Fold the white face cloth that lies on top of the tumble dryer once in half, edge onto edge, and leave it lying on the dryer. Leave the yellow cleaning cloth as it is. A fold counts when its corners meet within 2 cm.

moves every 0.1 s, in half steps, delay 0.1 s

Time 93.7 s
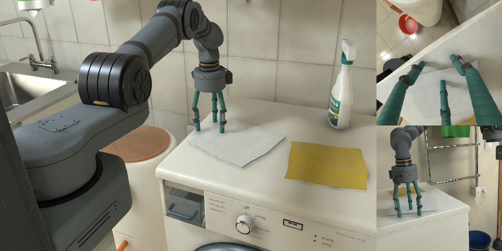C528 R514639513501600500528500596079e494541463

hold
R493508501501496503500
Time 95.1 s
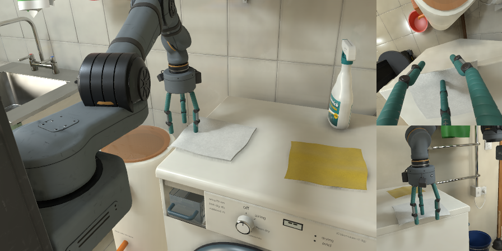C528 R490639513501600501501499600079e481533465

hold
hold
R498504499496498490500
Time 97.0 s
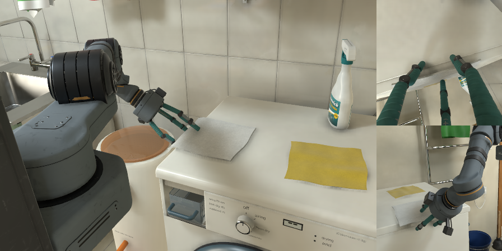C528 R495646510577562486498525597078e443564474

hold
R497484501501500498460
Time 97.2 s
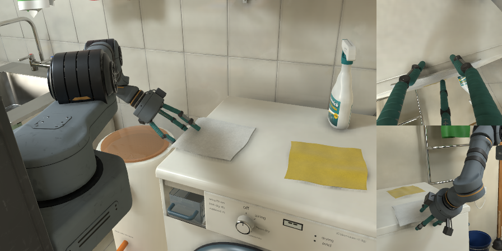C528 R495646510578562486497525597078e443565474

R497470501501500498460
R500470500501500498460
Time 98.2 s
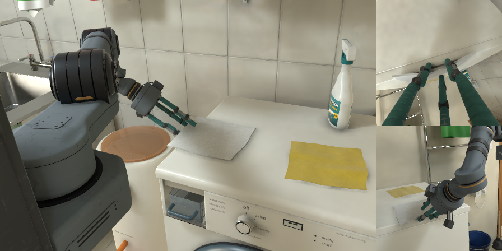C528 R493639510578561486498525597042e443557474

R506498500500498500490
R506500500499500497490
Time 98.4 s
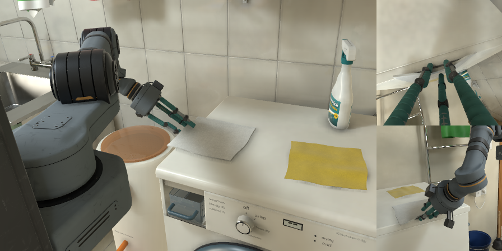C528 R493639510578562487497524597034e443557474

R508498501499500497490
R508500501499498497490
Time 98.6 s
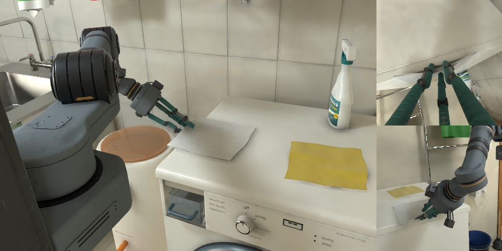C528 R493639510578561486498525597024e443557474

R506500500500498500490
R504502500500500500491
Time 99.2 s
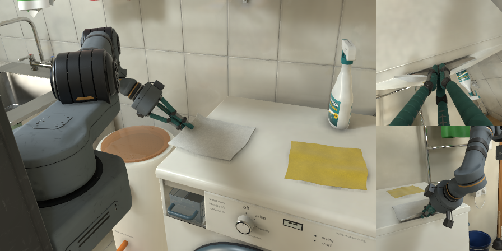C528 R494639510578561487497525597007e443557474

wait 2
R503496499505500509500
R505494498509500519500
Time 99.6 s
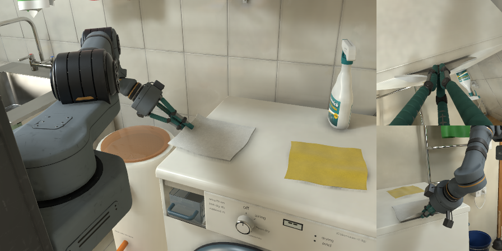C528 R494639510578561487497524597007e444555474

R510490496515500528500
R509490493518502531500
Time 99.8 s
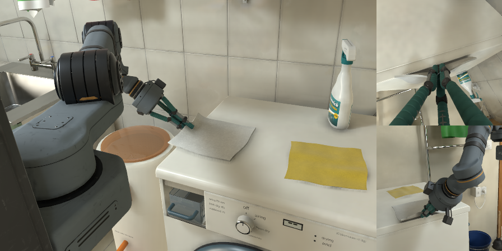C528 R495638510573568490495520598006e449547473

R509488493517502533500
R509490495517500533500
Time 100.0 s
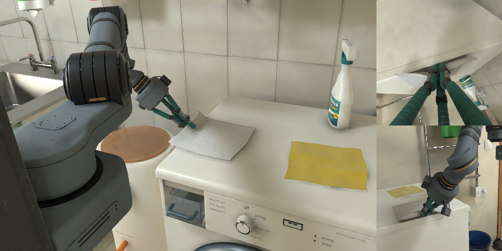C528 R496637509567574494494514599006e452542471

R509490495517500533500
R509490493518502535500
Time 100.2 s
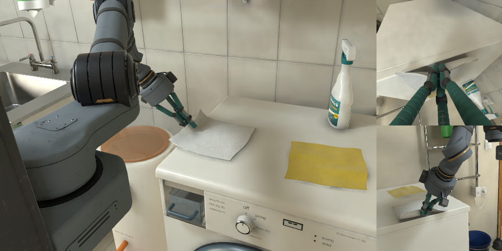C528 R497636508555583500492505600006e461531466

R511490494518502535500
R513492495516500535500
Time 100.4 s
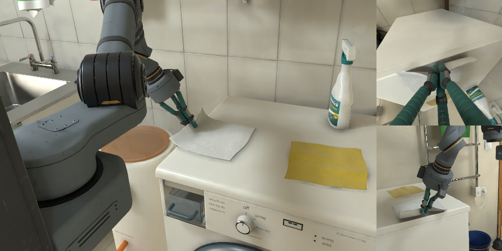C528 R498635508547588504492499600006e465528464

R511492494516500535500
R512492492516500535500
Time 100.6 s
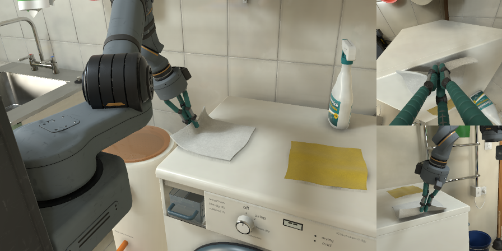C528 R499634507536593510493492599006e472523460

R512494492519500534500
R514494493519500534500
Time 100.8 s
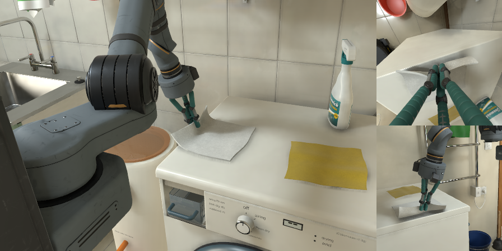C528 R500633506522596517494483598006e482517453

R516494493517500533490e573496450
R518494492517500533500e576508441
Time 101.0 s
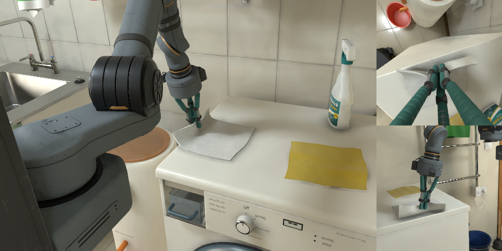C528 R502632505511597524497476597006e489516449

R520496489518500535500
R521494491520500536500
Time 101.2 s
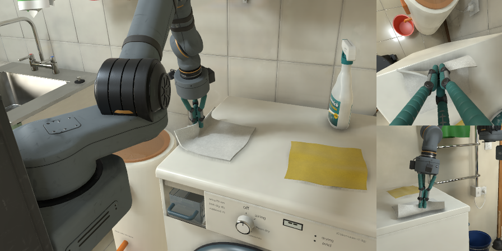C528 R504632504501596529501471596005e497518443

R521492491520498536500
R523492490522498537500
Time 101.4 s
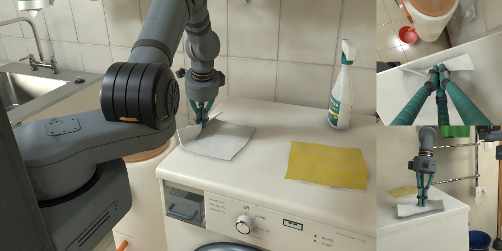C528 R506631503489593535505465594005e504522436

R526494489522498537500
R529496486522500535500
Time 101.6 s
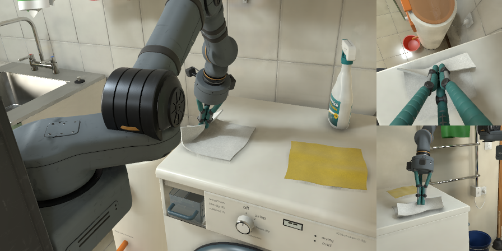C528 R509631501478588541509460591005e511527429

R538496481520500534500
R545498475520500534500
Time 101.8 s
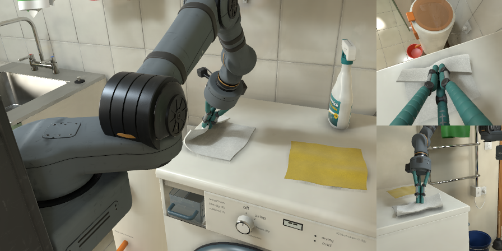C528 R512630499467582547515455588005e518532424

R550500473520500534500
R553506472519500532500
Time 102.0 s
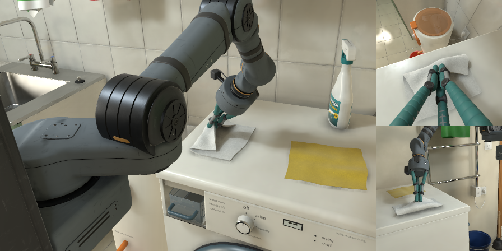C528 R518630496458574553520451585005e526539420

R555514473517500527500
R550520473513500521500
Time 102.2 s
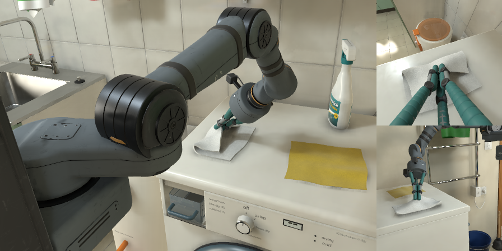C528 R522631494452567556525449582005e530542418

R541520478509500515500
R530516484506500511500
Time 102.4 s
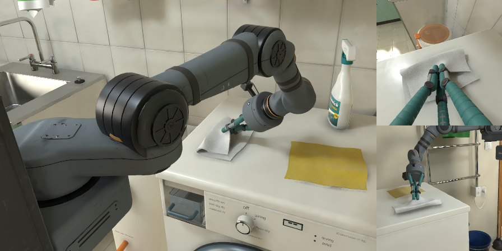C528 R528633491446560559529447580005e536550415

R515508491
R503502497
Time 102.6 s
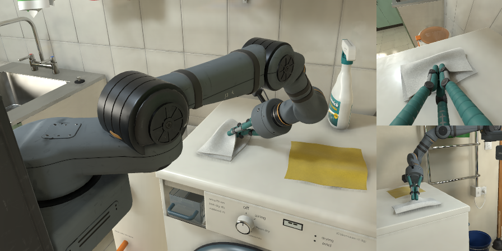C528 R531634489444556561531446579005e539556413

hold
hold
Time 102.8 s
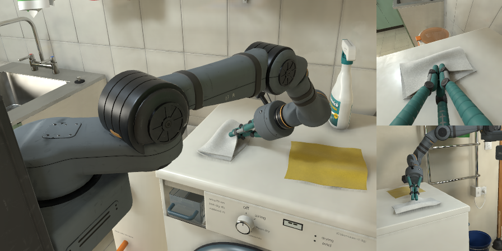C528 R532635488444556561531446578005e539556413

R502490501500500500540
R503480499500500500540
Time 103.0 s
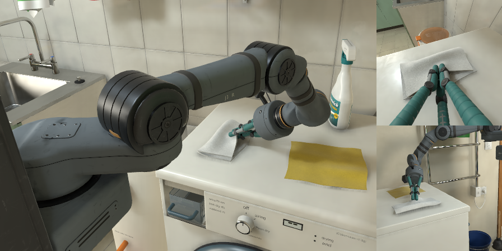C528 R532635488444556561531446578005e539556413

R503476497500500500540
R506476496499500502540
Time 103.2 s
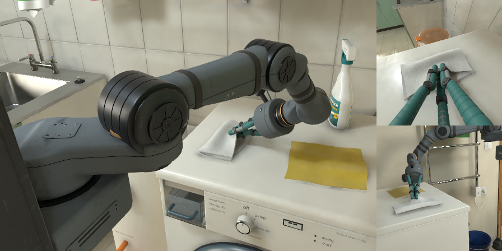C528 R532633488444556561531446578012e539555413

R513478495499500502540
R522480489500500500533
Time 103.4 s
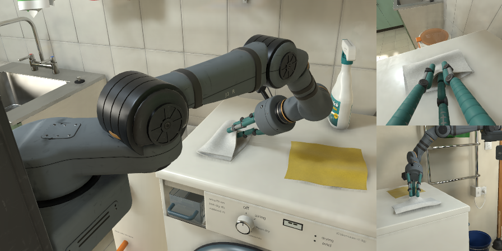C528 R532630488444556561532446578028e539553412

R534478481499500493500
R540474476493500486500
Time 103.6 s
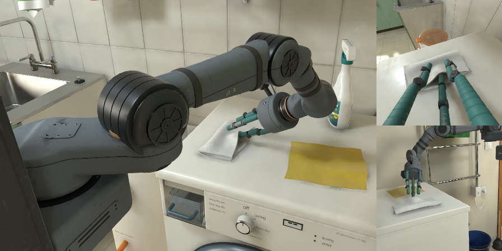C528 R536627486444556561531446578050e541550410

R540460477488498478500
R536448480484498472500
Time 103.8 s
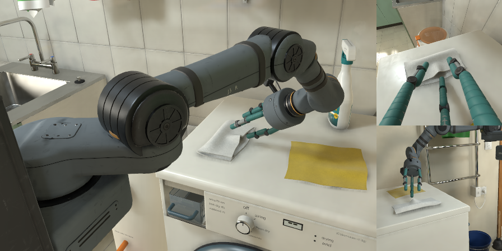C528 R539625484447560560529447579060e541547409

R530434484481500468500e469408492
R523424486481500466500e457406489
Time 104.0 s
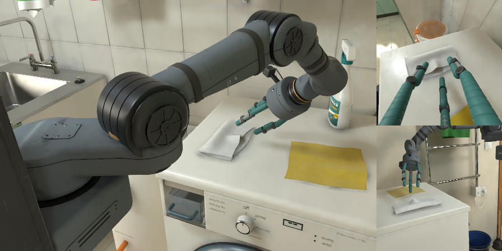C528 R543620482453569556523449583060e539539408

R516420492482498469500
R510426496484498472500
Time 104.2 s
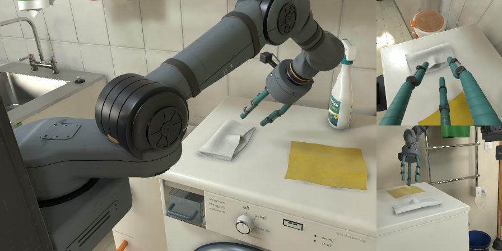C528 R546609480465579550516452586060e532524407

R504442500486498477500
R500460500488500482500
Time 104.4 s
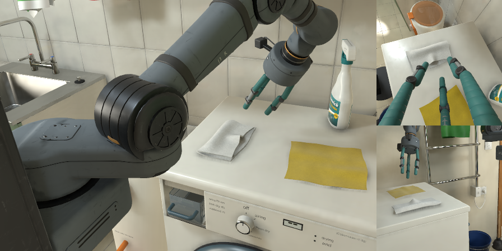C528 R548601480473585545511456589060e528517407

R497480501493500491500
R499494502
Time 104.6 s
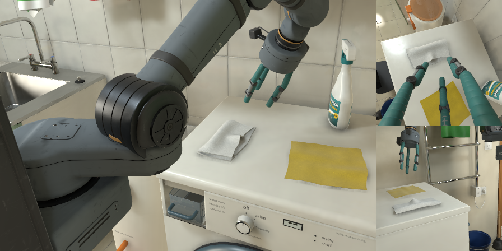C528 R547598480478588542509459591060e526514407

hold
hold
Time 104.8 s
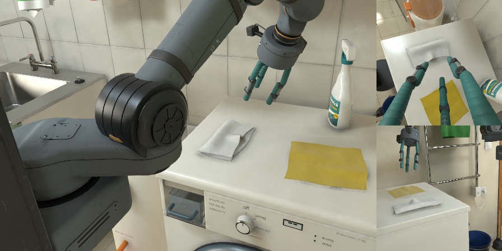C528 R547597480479588542509459591060e526514408

hold
hold
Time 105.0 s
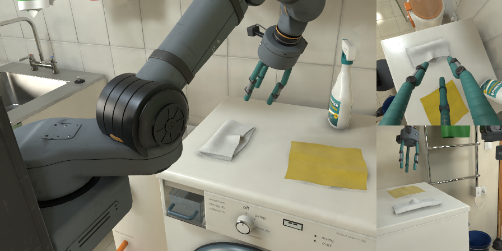C528 R547598480478588542509459591060e526514408

hold
hold
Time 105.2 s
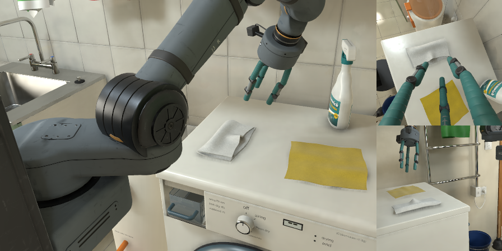C528 R547598480478588542509459591060e526514408

hold
hold
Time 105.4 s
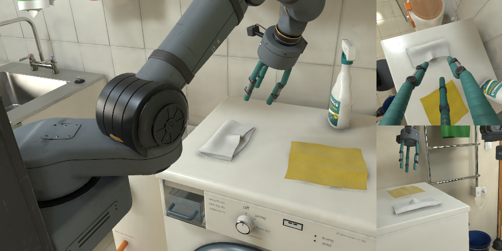C528 R547598480478588542509459591060e526514408

hold
hold
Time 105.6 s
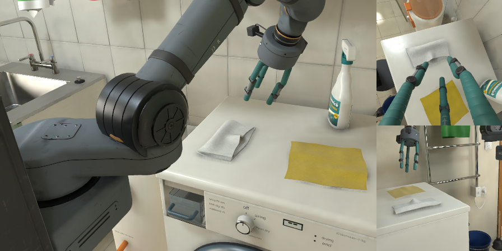C528 R547598480478588542509459591060e526514408

done
